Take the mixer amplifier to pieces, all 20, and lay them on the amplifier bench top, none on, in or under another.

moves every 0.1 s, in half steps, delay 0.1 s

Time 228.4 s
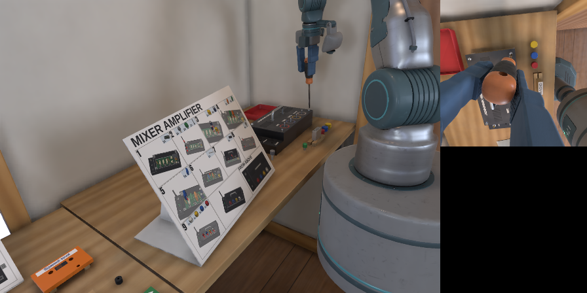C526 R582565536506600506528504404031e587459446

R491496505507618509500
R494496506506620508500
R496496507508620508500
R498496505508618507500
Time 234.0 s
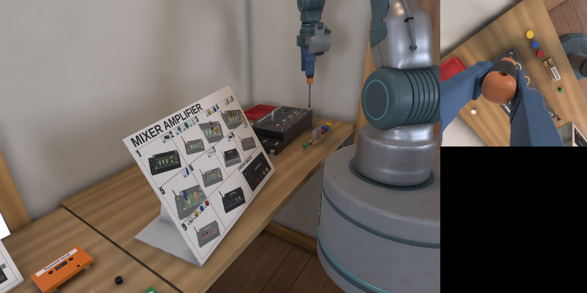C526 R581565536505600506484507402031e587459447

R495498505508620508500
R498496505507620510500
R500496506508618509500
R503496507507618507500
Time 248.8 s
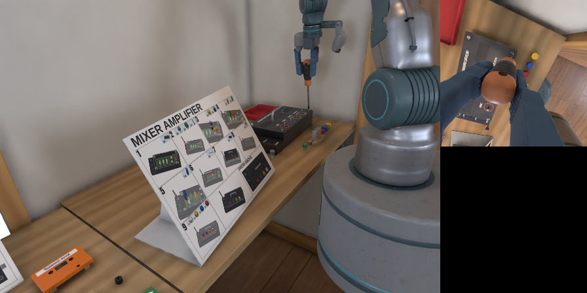C526 R584567536505600507594497465031e588459447

R503494497
R501490496500494498500
R499484496
R499480496500500500500
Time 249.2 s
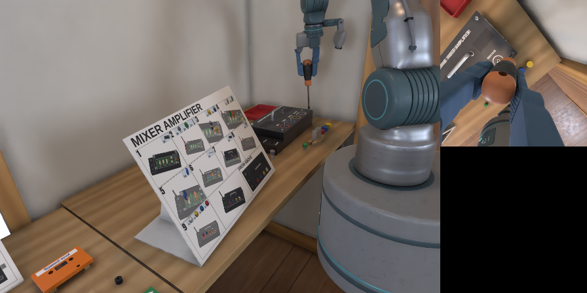C526 R584566536506600507599495486031e588459446

R499478496
hold
R500492498
hold
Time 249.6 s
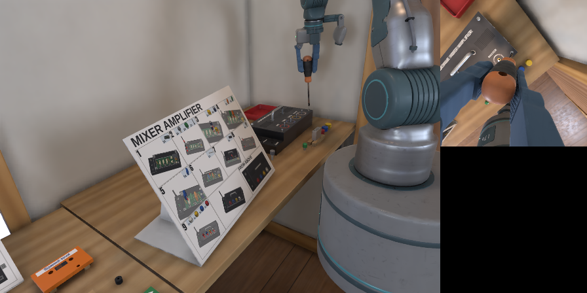C526 R584563536506600507599495486031e588458445

hold
R493480495500504500500
R481464493500512500500
R451456485496530503500
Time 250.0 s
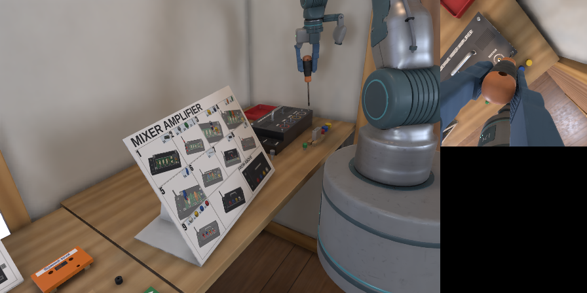C526 R583560536506600506599495484031e588458444

R421462478491548504500
R400472474489556505500
R393484471490560508500
R391488469491560509500
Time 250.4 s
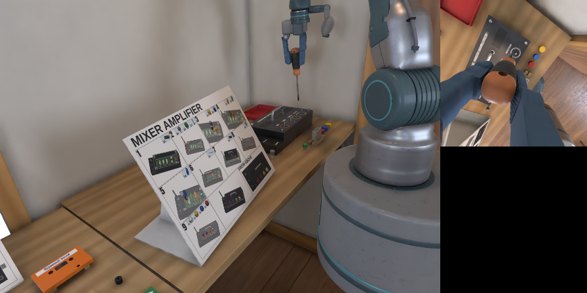C526 R566554532504600499587496451031e581458444

R390490466492560510500
R390494466493560511500
R388498469494558511500
R388500471495558514500
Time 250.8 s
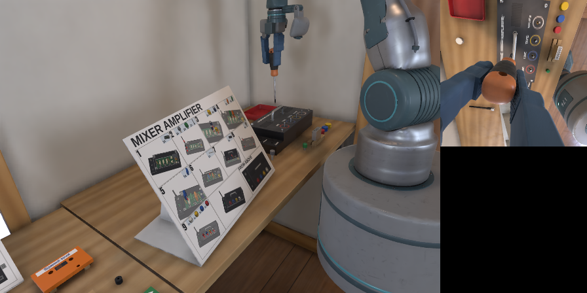C526 R542553525497600494557497418031e575459444

R389502474496558514500
R391504473498558513500
R391508472500558513500
R389512472501558513500
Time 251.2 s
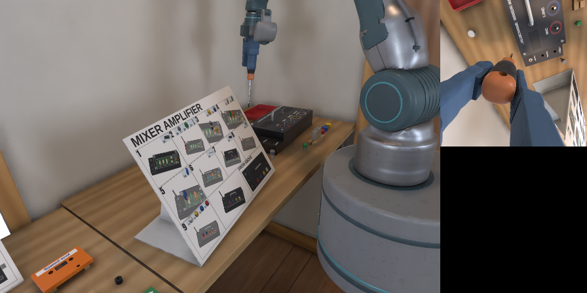C526 R519554520486599495518498402031e568460442

R390516473502558514500
R390520475502558514500
R389524474503558514500
R393532475506556511500
